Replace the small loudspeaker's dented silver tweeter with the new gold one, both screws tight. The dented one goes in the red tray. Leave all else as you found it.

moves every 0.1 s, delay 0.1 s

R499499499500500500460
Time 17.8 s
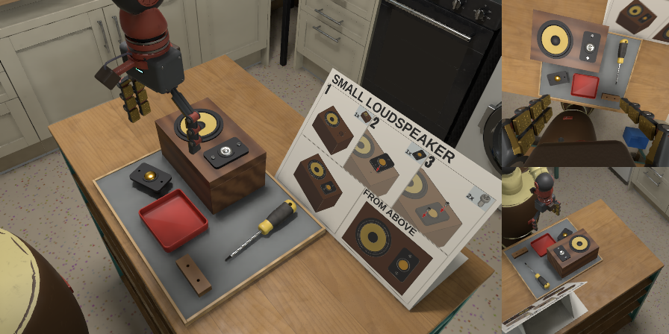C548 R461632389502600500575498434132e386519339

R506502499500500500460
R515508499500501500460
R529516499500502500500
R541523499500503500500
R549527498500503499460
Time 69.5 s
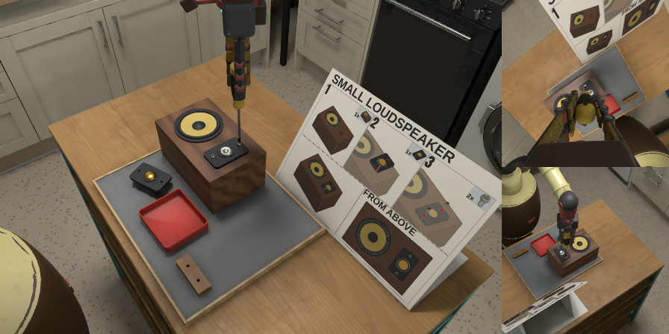C548 R494624419501600498495498400031e414530359

R498499497500560499500
R497499497500560499500
R497499498500560500500
R497498498500559500500
R497499498500559500500
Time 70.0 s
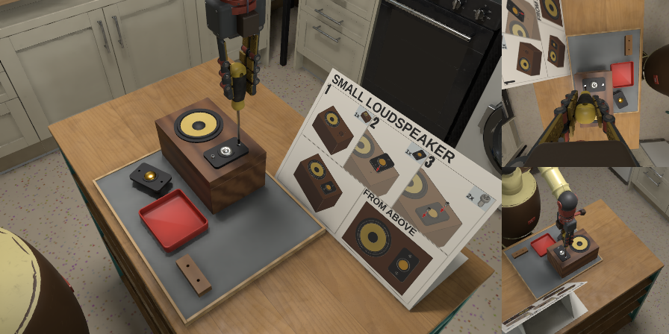C548 R496624420499600498410498457031e413530359

R497500499500556500500
R498501500500536500500
R498503500500514499500
hold
R499501499500500500500
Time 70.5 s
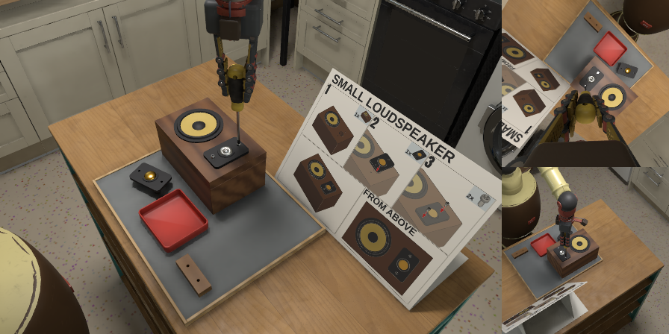C548 R497625420498600499402498519031e413530358

hold
hold
R500501499500476500500
R500501500500452500500
R501501500500441500500
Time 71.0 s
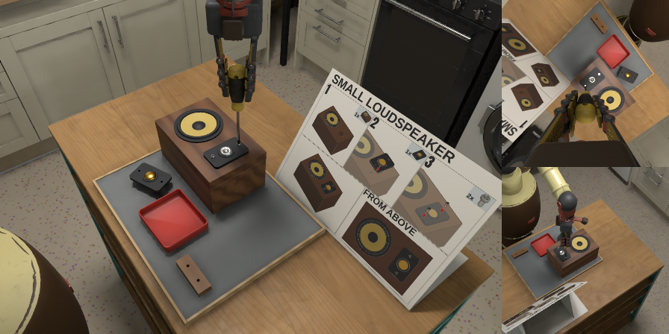C548 R497625421498600499400498498031e413530359

R500501500500440500500
R500501501500439500500
R499501501500439500500
R499501501500439500500
R499500501501439500500
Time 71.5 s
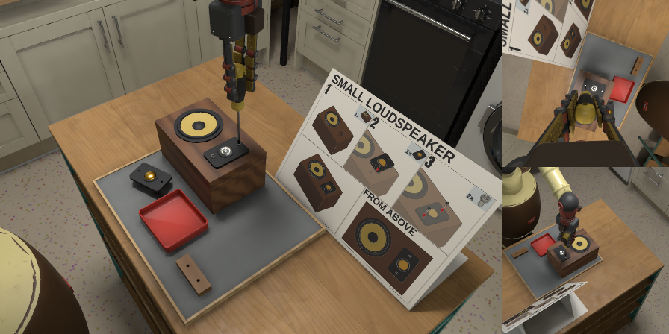C548 R494625420500600497453498412031e414531359

R499500500501439500500
R498500500501440500500
R498500500500440500500
R498500501500439500500
R498500501500439500500
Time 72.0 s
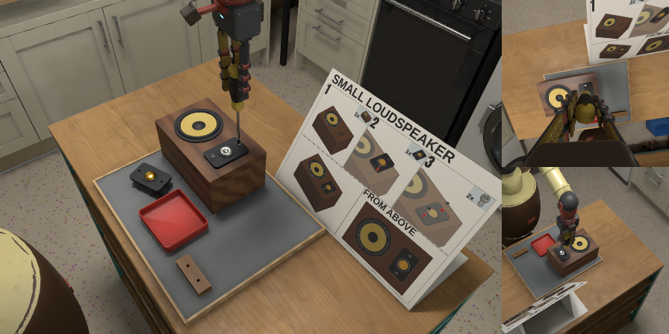C548 R493625417502600499555498416031e414530359

R498500500500439500500
R498500499501439500500
R498500499501439500500
R497500498500440500500
R497500499500440500500
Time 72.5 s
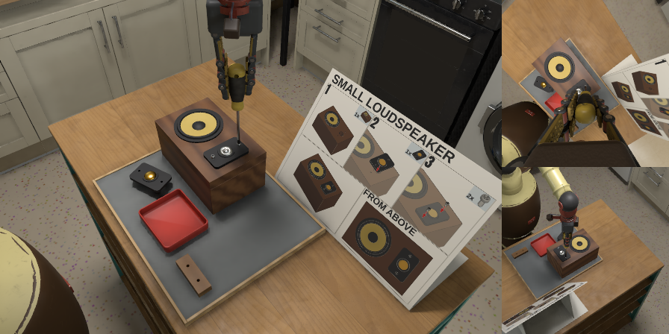C548 R495625415501600502600498509031e414530359

R498500498500439500500
R498501498500439500500
R499501497500439500500
R499500498500443499500
R499496498500463499500
